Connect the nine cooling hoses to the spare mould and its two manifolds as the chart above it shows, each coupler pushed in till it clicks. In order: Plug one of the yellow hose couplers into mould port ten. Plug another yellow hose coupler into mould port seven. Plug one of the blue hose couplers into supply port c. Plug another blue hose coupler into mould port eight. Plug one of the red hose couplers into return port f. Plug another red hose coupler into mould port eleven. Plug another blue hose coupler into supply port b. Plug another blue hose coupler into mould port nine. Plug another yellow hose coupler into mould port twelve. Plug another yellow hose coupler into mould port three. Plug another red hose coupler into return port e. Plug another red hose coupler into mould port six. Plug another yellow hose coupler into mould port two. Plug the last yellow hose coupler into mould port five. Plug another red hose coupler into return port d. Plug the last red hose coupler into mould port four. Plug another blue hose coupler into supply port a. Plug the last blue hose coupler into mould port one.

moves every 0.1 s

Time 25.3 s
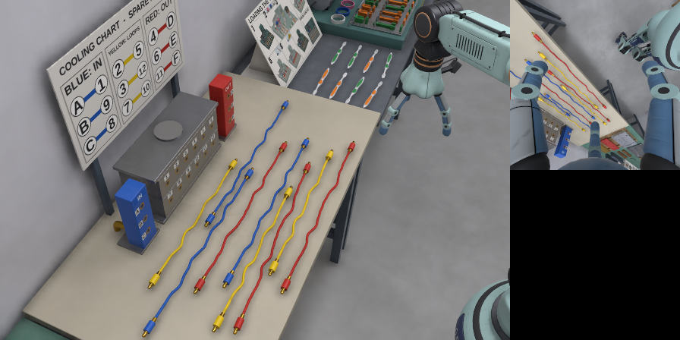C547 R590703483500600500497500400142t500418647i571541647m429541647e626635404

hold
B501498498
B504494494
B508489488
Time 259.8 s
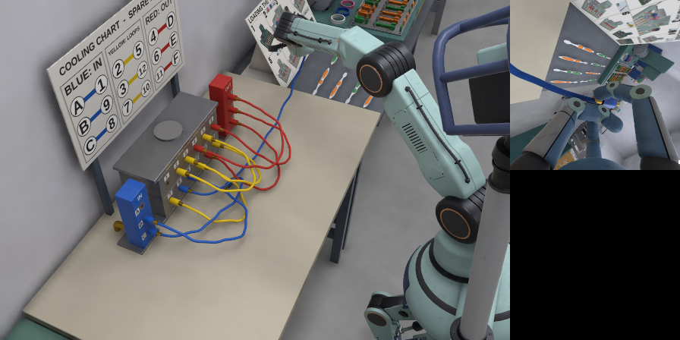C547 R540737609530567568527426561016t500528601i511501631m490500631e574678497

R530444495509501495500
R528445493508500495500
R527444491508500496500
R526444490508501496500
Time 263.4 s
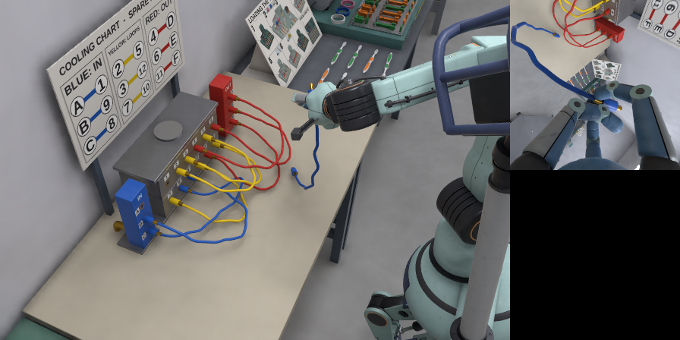C547 R531689477480562576484421560016t500528601i511501632m490500631e625643454

R459513453496485499500
R455516456496484499500
R452520462497483499500
R450524467497481499500
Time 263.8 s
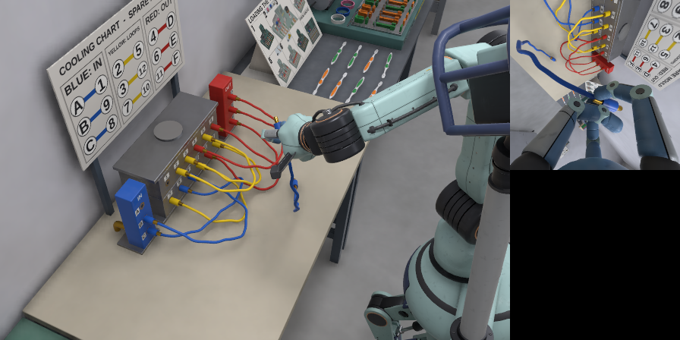C547 R511696455464566566468424557016t500528601i511501632m490500631e612644450

R449528476496479499500
R449532485496478498500
R448535491497478498500
R446538493497478497500
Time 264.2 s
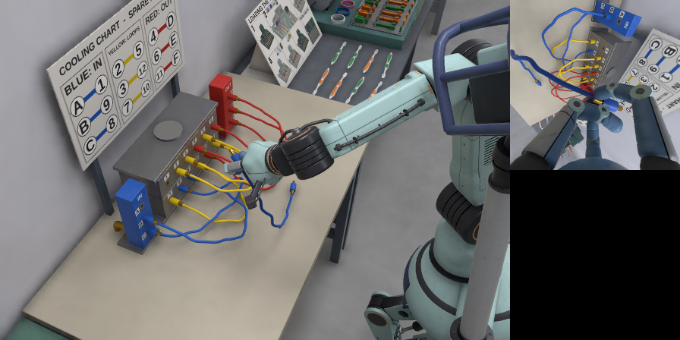C547 R491708447450569552451428549016t500528601i511501632m491500631e600645445

R446539496495480496500
R449537499494482494500
R451538503494484491500
R453541506493487489500
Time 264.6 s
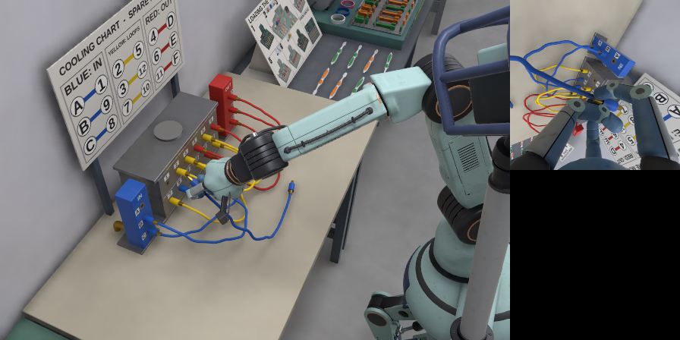C547 R469724445445577532433436538016t500528601i511501632m491500631e582652443

R456545509491493486500
R461547511491497484500
R468545511493499486500
R476540511496499491500
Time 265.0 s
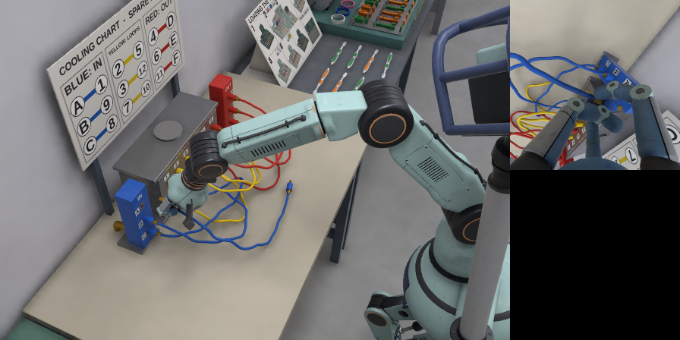C547 R451747448464592517417460538016t500528601i511501632m491500631e558669444

R484531508498500496500
R489522505499500499500
R494513503
hold
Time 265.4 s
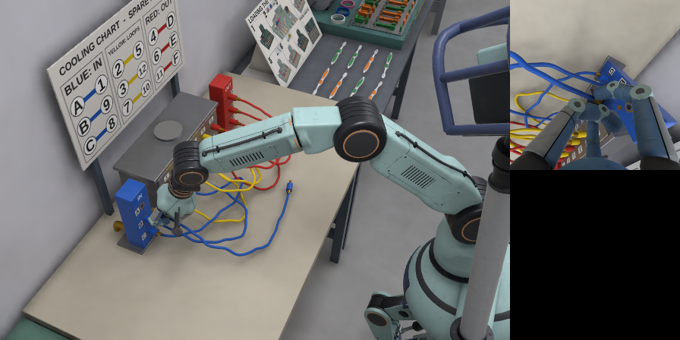C547 R445757451468593515415464538016t500528601i511501632m491500631e550677445

hold
R500499500
R499499501
R494500502
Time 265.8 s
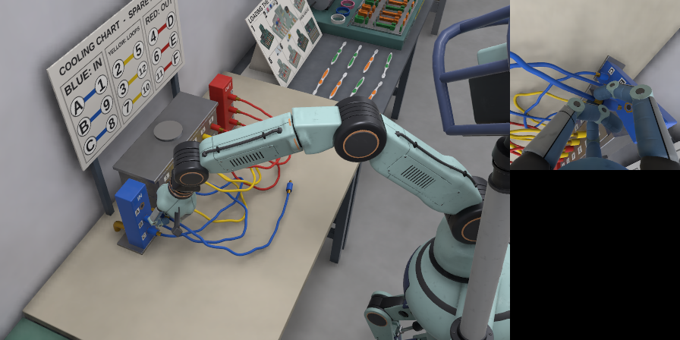C547 R445757451467593515415464538016t500528601i511501632m491500631e550677445

R489501503
R487502504
R488501505
R494500503
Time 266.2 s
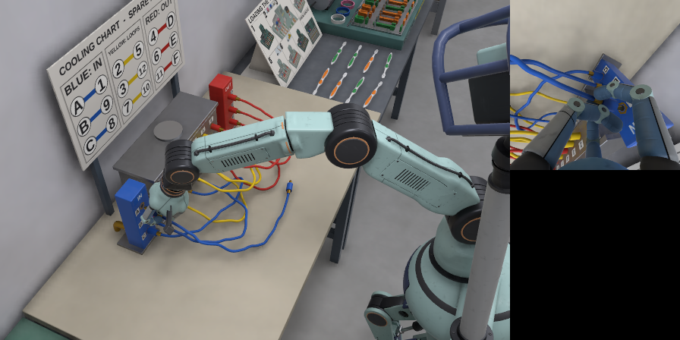C547 R440758453467593515415464538016t500528601i511501632m491500631e546683445

hold
hold
hold
R499500501
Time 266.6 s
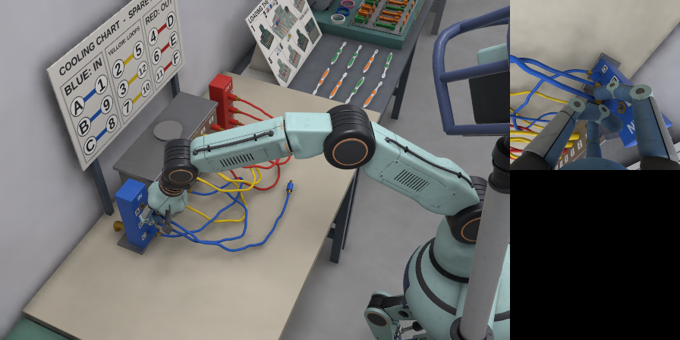C547 R440757453467593515415464538016t500528601i511501632m491500631e546683445

R498501502
R498502503
R498502504
R498501504
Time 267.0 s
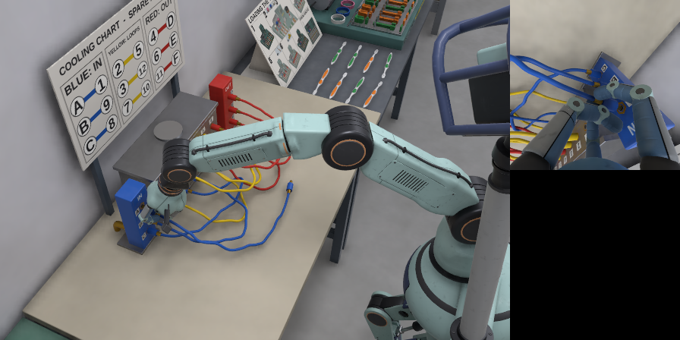C547 R439758454467593515415464538016t500528601i511501632m491500631e545684446

R497501504
R496501503
R496499502
R497496501
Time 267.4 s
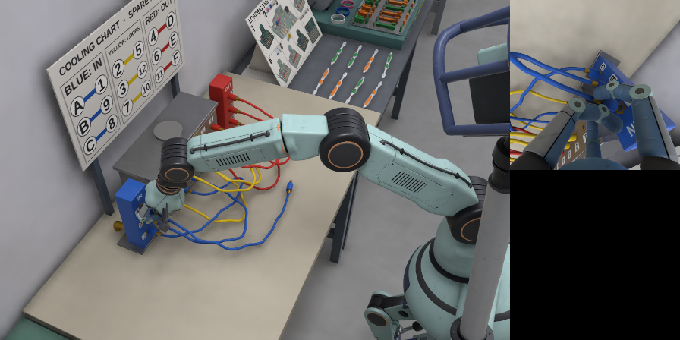C547 R438758455467593515415464538016t500528601i511500631m491499630e544686446

R497495502
R496494502
R495496502
R495498503
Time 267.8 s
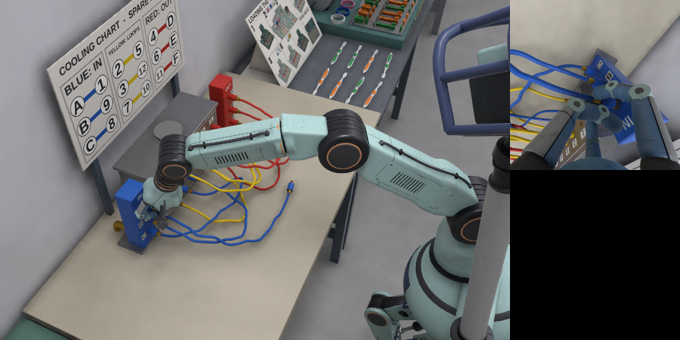C547 R437756455467593515415464538016t500528601i511499631m491499630e543687446

R494499504
R493500504
R492500504
R492500504
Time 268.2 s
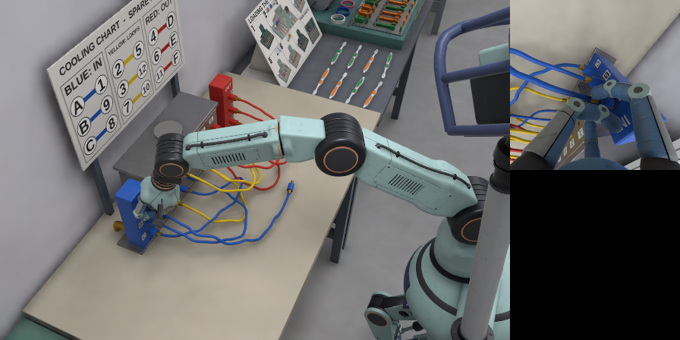C547 R435756456467593515415464538017t500528601i511496630m491496629e542689446

R491500505
R492501505
R500501500
R501501500
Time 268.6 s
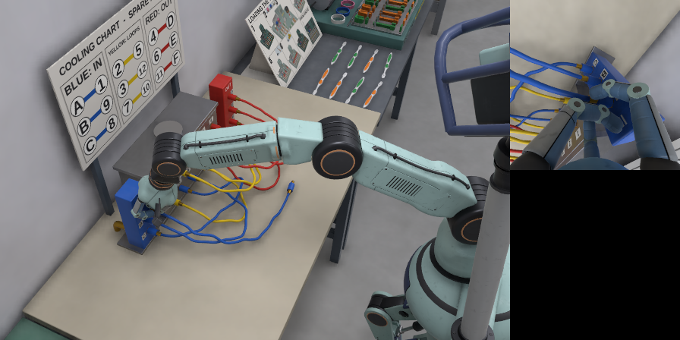C547 R434756456467593515415464538017t500528601i510496629m490495628e541690446

hold
hold
hold
hold
R503500499
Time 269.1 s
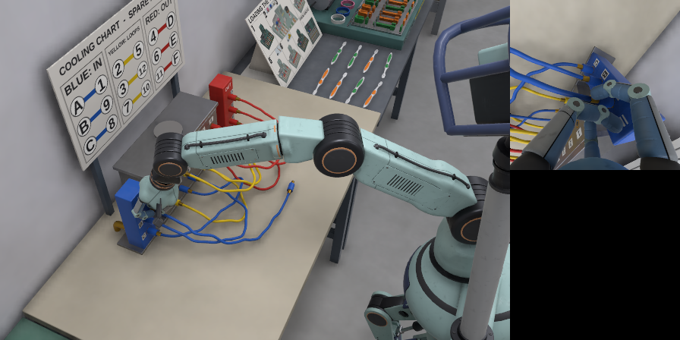C547 R434756456467593515415464538017t500528601i510496630m490496629e541690446

R507500498
R506500498
hold
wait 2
Rt500500501i510506501m489506503
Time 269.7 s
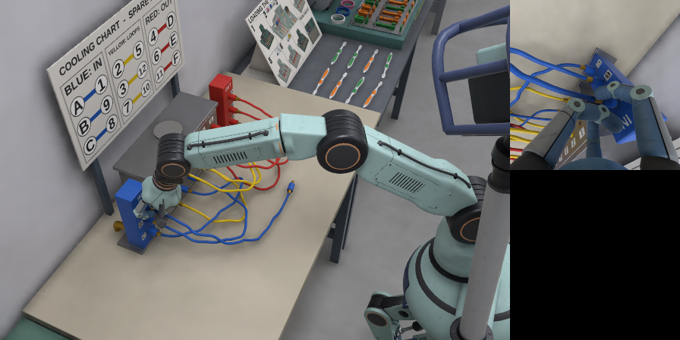C547 R436756456467593515415464538016t500528601i511502632m491501631e543687446

Ri516512509m484512509
Ri516514509m485513509
Rt500500501i508508507m491509507
Ri498500504m501501504
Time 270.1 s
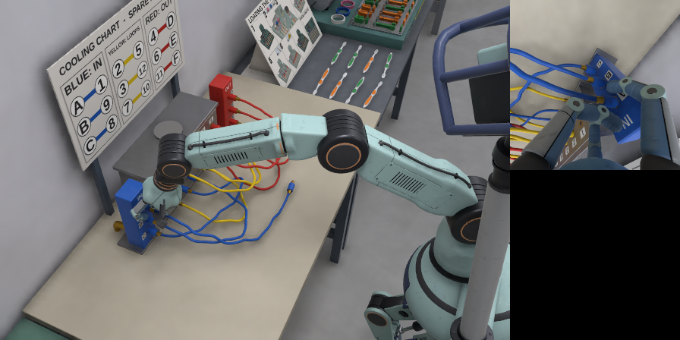C547 R436756456467593515415464538040t500528602i526514641m476513640e543687446

Ri494496503m505497503
Rt500500499i494496503m506496503
Rt500500498i497499503m503498503
Ri499500503m500500504
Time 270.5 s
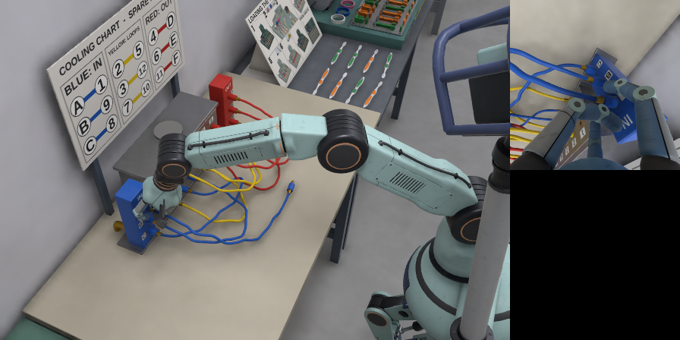C547 R436756456467593515415464538032t500528601i520511645m481511644e543687446

hold
Rt500500501
hold
R503498501t500490513i510506497m490506497
R516487504t500463529i508505486m493505486
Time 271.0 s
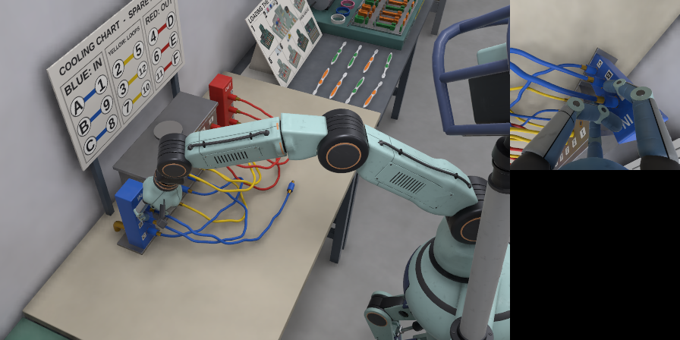C547 R437756456467593515415464538034t500526604i521512646m478512646e544686446

R532477508t500456528m494504486
R546479515499502500500i500500490m499501490
R555488522499505499500i494497497m505497497
R558497525500513499500i489494499m511494499
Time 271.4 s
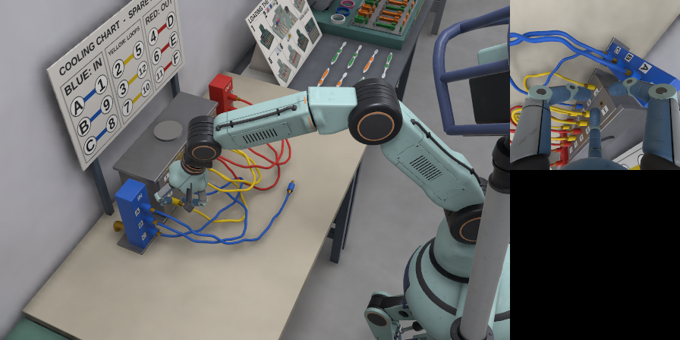C547 R452748461467593515416463540034t500485632i526515633m474515633e560667450

R558502526500521499500t500503498i494497497m507496497
R557505527500527498500t500499501i497498500m503498500
R556507528499530498500t500502499i496498498m504498498
R553509528499531498500t500507496i488493493m512493493
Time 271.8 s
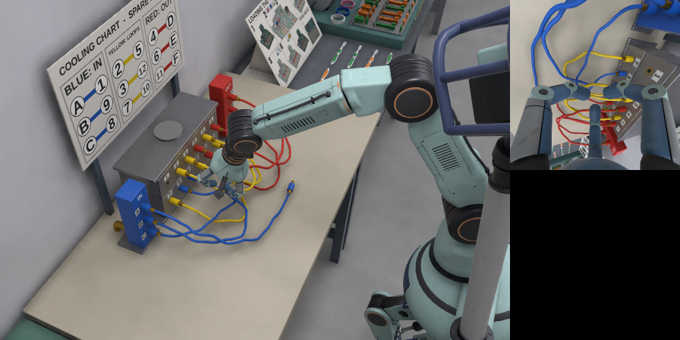C547 R480750475475593525437465569022t500484632i518511632m482511632e575656451

R550510528500530498500t500515489i480488484m520488484
R549513528500531499500t500496502i501500502m499500502
R549516528500531499500
R548520529500530498500
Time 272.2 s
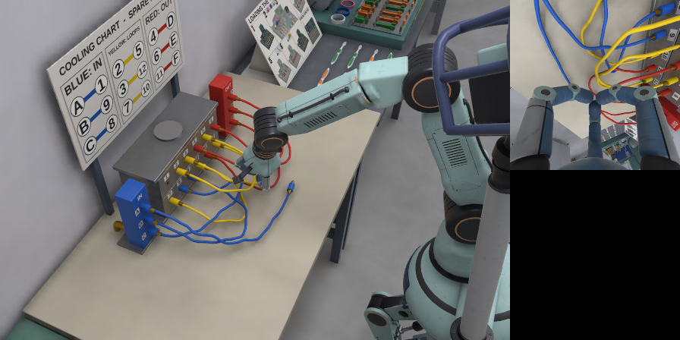C547 R503755487489594533474466590010t500486631i511506629m489506629e583652453

R546524529500530499500
R540530525500527499500
R532534518500522499500i501501501
R522536512500516499500
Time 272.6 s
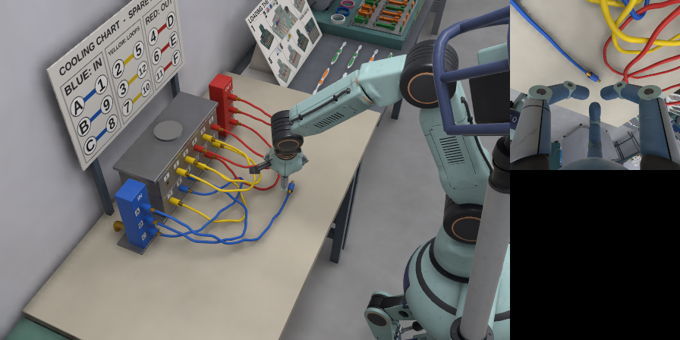C547 R519766497502594533507466594019t500482632i515509632m485509632e582653457

R512531507500510499500
R505518502
R502506500
hold
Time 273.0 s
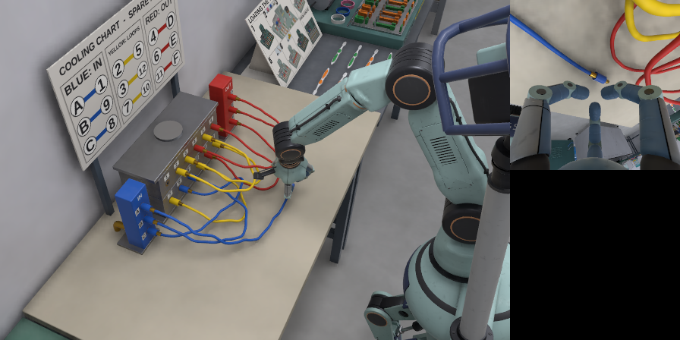C547 R524777500508594533519466592019t500482633i516509632m485509632e577656459

hold
Rt500505504
Rt500513504
Rt500519496
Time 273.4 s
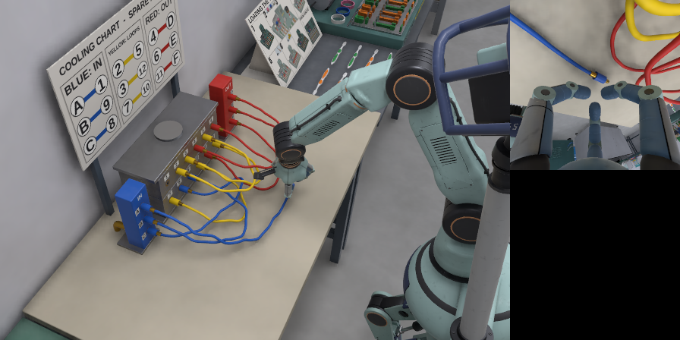C547 R524777500507594533519466592016t500487636i516509632m485509632e577656459

Rt500524484
Rt500524482
Rt500521480
Rt500518480
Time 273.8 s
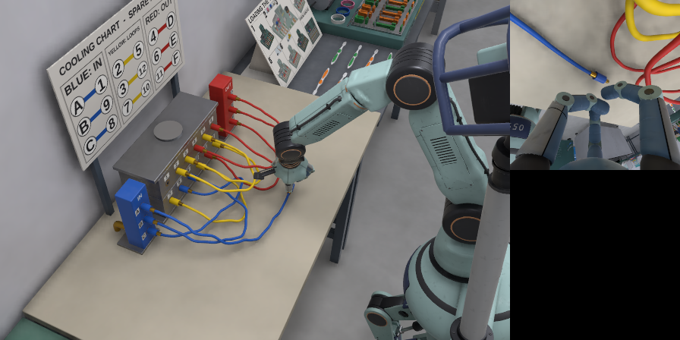C547 R524776500507594533519466592016t500513620i516509632m485509632e577656459

Rt500512485
hold
hold
R497511502501501503500
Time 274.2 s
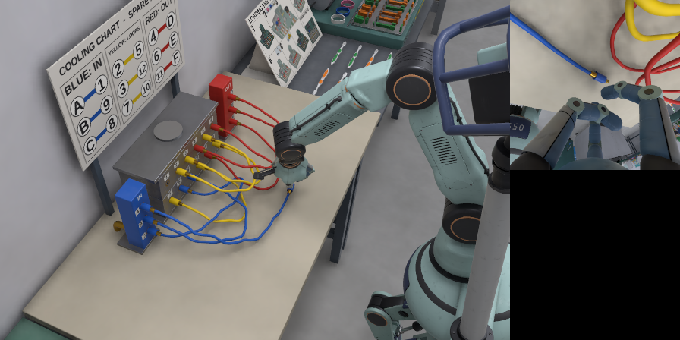C547 R524776500507594533519466592026t500528603i516509632m485509632e577656459

R495521503501501506500
R495524503501501505500
R497524501501501504500
R499520500t500500499
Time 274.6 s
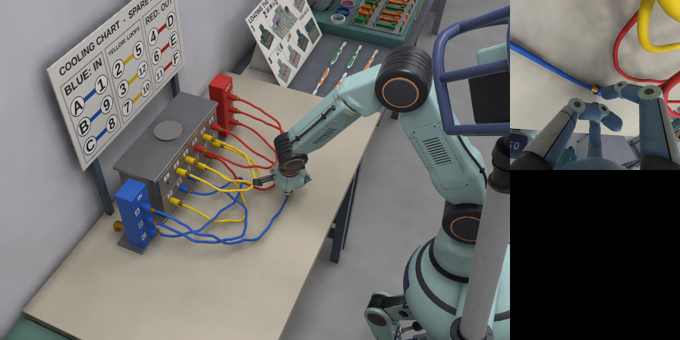C547 R522786501502594534523466591026t500528603i516509633m485509632e572660462

R500515501t500500498
R500511501
R500508500
Rt500500501
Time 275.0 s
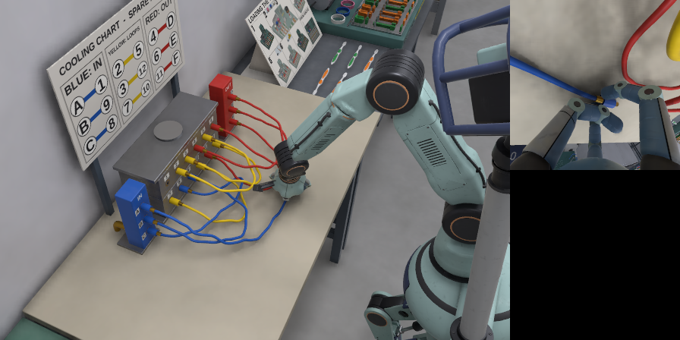C547 R522792501501594534523466591026t500528601i516509633m485509632e569662463

R500501500
Rt500500502
Rt500500501
Ri491495502m509495502
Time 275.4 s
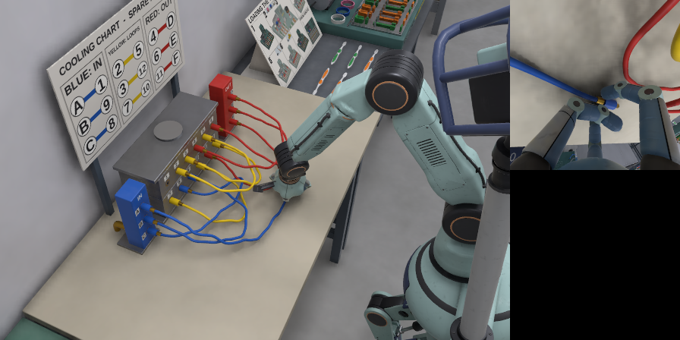C547 R522792501501594534523466591026t500528603i516509633m485509632e569662463

Ri489494499m510494499
Rt500500499i485491488m515492488
Rt500500498i485491487m515492487
Ri484494487
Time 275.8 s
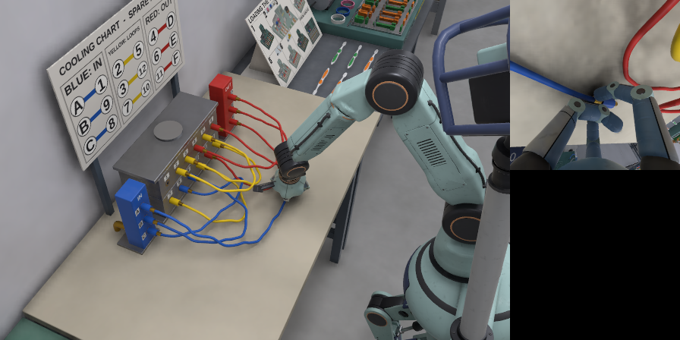C547 R522792501501594534523466591016t500528601i510501630m490500630e569662463

Ri483498487
Rt500500501i482501486
hold
hold
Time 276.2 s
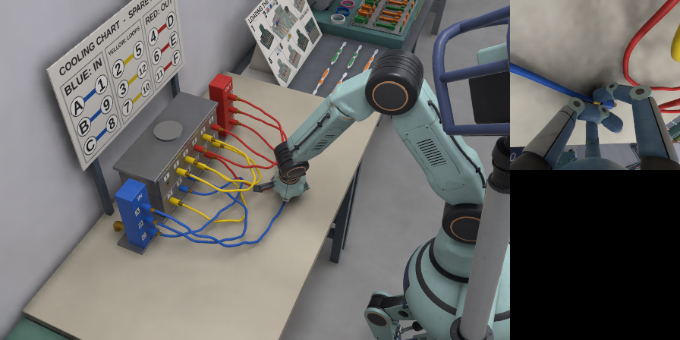C547 R522792501501594534523466591016t500528602i509501629m489499630e569662463

hold
R500488497501500499500
R499475493502499497500
R495464490503496495500
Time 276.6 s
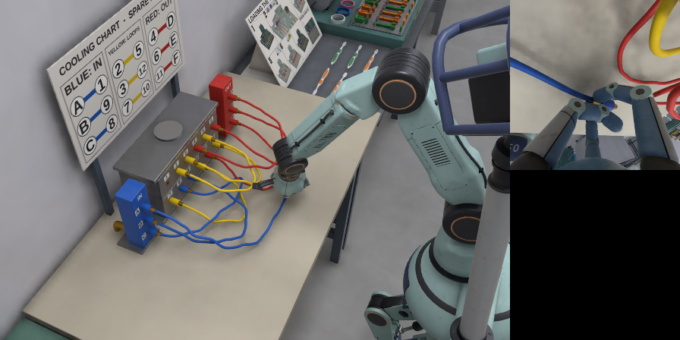C547 R522787500502593536522465591015t500528602i509501629m489499630e572660461

R489458487504494495500
R482455485506492496500
R476455484507489497500
R471456482507486498500
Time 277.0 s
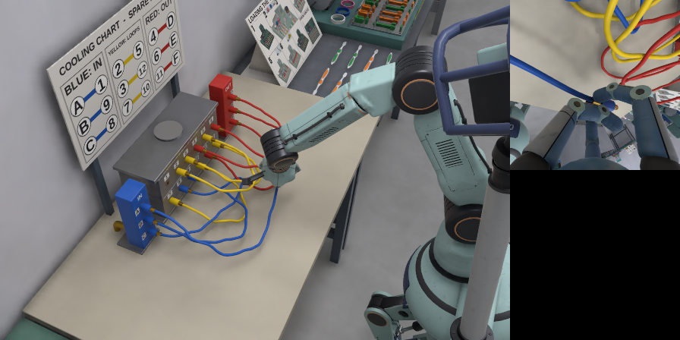C547 R513765493502589545505455589016t500528602i509501629m489499630e578655454

R469460482507484499500
R467465482506480500500
R465471481504476500500
R466479481502474500500
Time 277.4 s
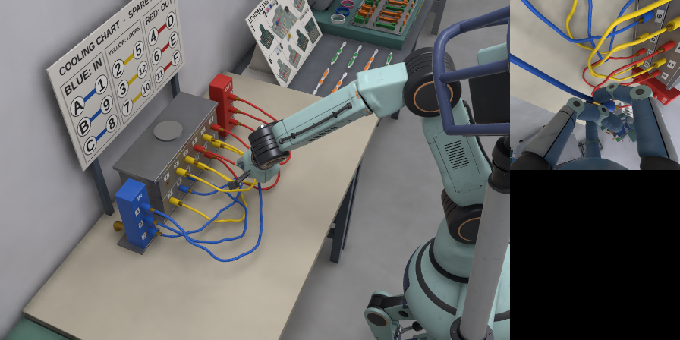C547 R500751486489586550481448583015t500528602i509501629m489499630e581653450

R470488483501474501500
R473495485500474501500
R475500487499474500500
R476503488498474499500
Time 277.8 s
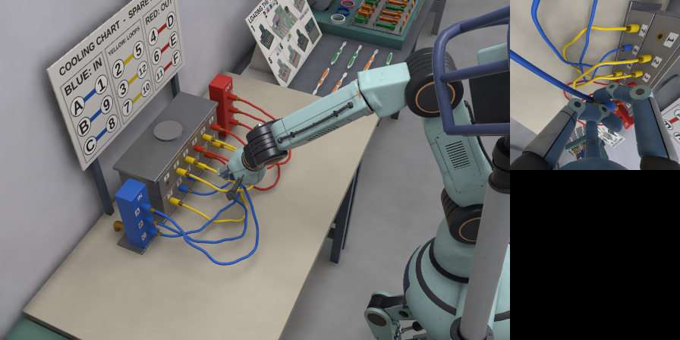C547 R486749477468586541447449567016t500528602i509501629m489499630e581652449

R475504489497474498500
R473504491497474498500
R469504494497475497500
R463506500497475495500
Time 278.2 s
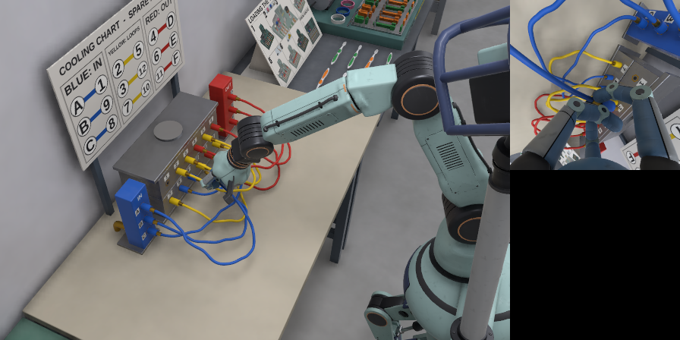C547 R473750473461589523423454544016t500528602i508501629m489499630e576655451

R458510507496477494500
R461518511496482494500
R469526512498489495500
R479527509499494497500
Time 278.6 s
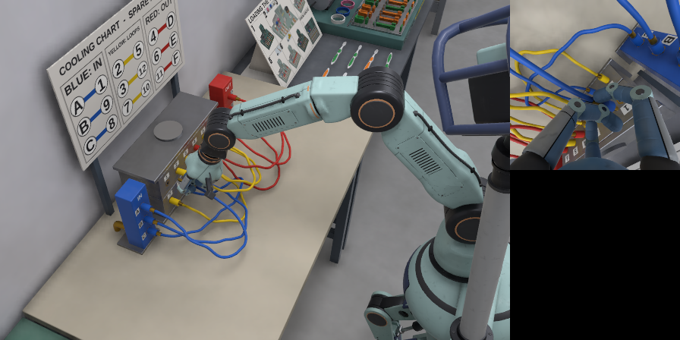C547 R457760477465593511411464527015t500528602i508501629m489499630e560668456

R488522505
R495512503
hold
hold
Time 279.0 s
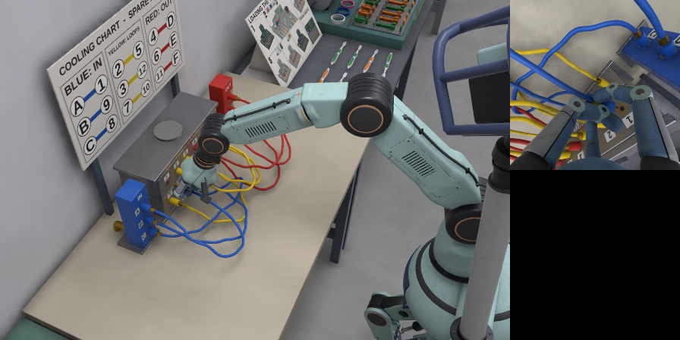C547 R455764478465593510411464526016t500528602i508501629m489499630e556672458

hold
R496501501
R492501502
R491501503
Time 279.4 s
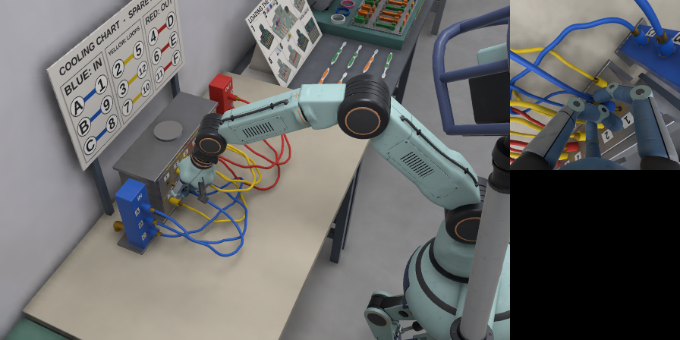C547 R453764479465593510411464526015t500528602i508501629m489499630e555674458

R493501503
hold
hold
R500500500
hold
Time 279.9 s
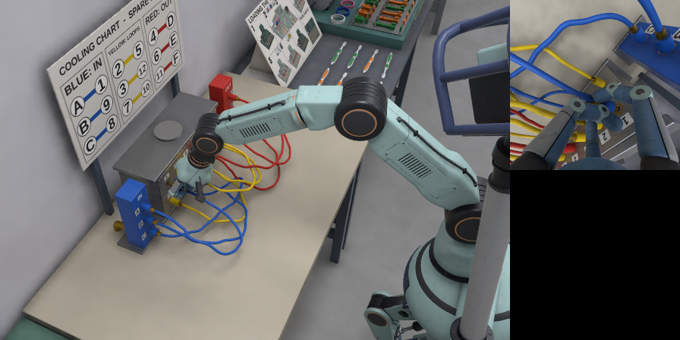C547 R451765479465593510411464526016t500528602i508501629m489499630e553675458

hold
R499500501
R498500501
R497501502
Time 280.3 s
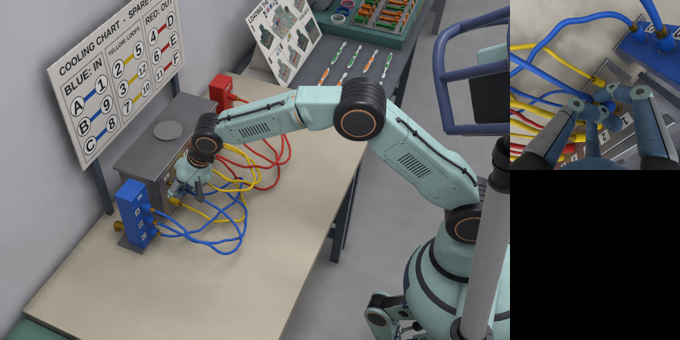C547 R451765480465593510411464526016t500528602i508501629m489499630e553676458

R497502503
R496502503
R496501502
R496499501
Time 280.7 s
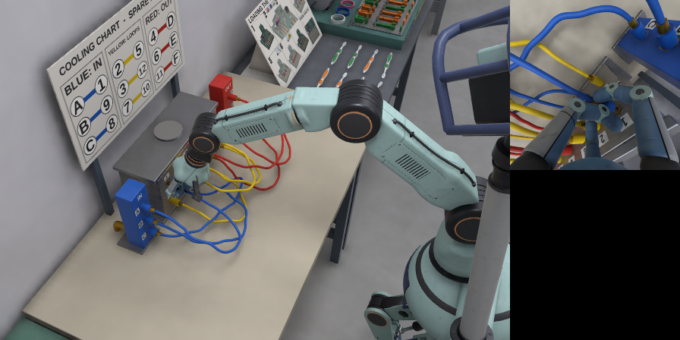C547 R449765481465593510411464526016t500528602i508501629m489499630e552678459

R496497501
R496496501500501500500
R496496501500503500500
R495497501500504500500
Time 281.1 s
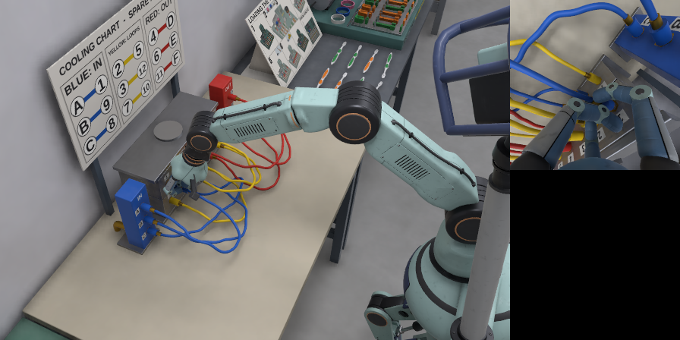C547 R448764481465593511411464529016t500528602i508500628m489498629e551678459

R495499501500504500500
R494500502500503500500
R493500503
R493499504
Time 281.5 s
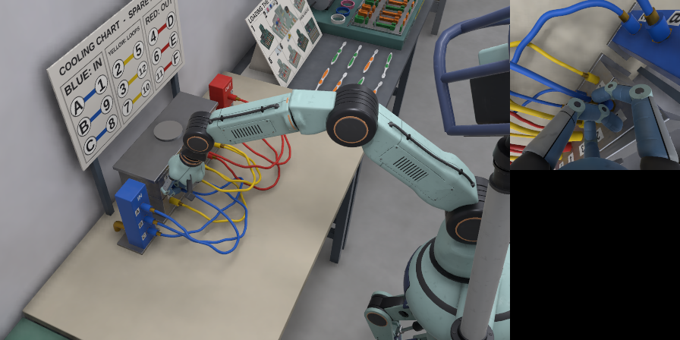C547 R447764481466593512412464532016t500528602i509499627m489496628e550680459

R492499505
R491500505
R491501504
R491500504
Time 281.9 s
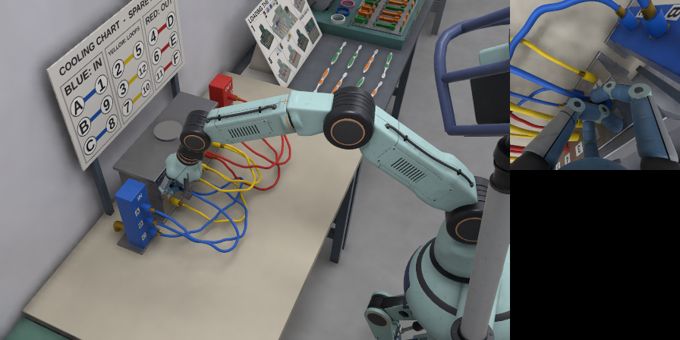C547 R445764482466593512412464532017t500528602i509496626m489493626e548682459

R500500500
hold
Rt500500501
Ri483502488m515503493
